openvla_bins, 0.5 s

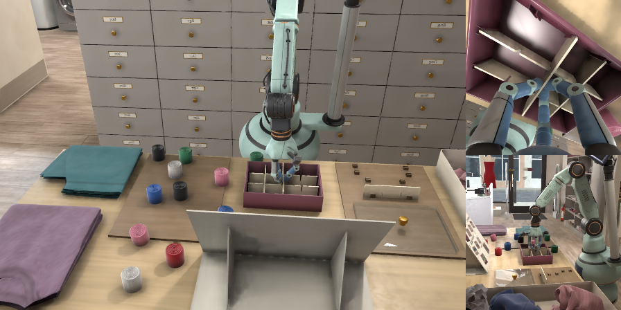R 155 72 1346, 8 85 52, -99 1 13, 1, tips 0 -10 145, 6 5 144, -6 5 144. Base. Camera 822, -1 -85 -52

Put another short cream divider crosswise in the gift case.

129 131 130 128 128 128 0 128 128 128 128 128 128 128 128 128 128 128 128
